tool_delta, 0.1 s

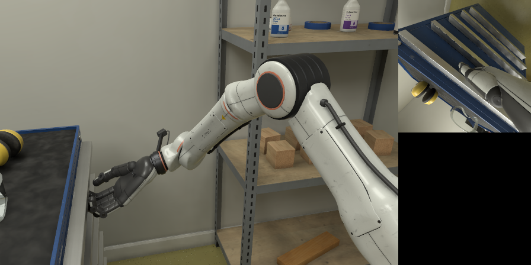R -311 461 793, -92 -32 -24, -32 95 -3, 0, tips 92 135 113, 33 115 149, 7 120 158, -19 112 151, -45 97 129. Camera 606, 0 40 92, 100 0 0

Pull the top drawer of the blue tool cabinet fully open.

R501500492498500500500t500500501i500498499r500498499l500500500
